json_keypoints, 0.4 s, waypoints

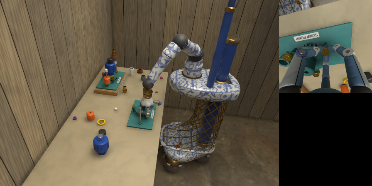R 375 354 68, 0 0 -100, 69 73 -1, 18, tips 0 -17 146, 16 7 146, -14 10 146. Base. Camera 293 1491 1042, 10 -81 -57, -99 -14 3
{"arm": {"points": [375.6, 354.6, 187.7, 362.1, 340.5, 67.8, 388.0, 367.8, 67.6], "thumb": [0.0, -16.6, 146.2], "index": [15.6, 7.5, 145.8], "middle": [-13.6, 9.6, 145.7]}, "base": [0.0, 0.0, 0.000]}

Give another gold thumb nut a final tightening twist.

{"arm": {"points": [375.3, 354.8, 188.4, 366.8, 346.1, 68.5, 383.0, 362.8, 68.4], "thumb": [0.0, -15.5, 146.2], "index": [13.9, 8.5, 145.7], "middle": [-13.4, 8.9, 145.8]}}
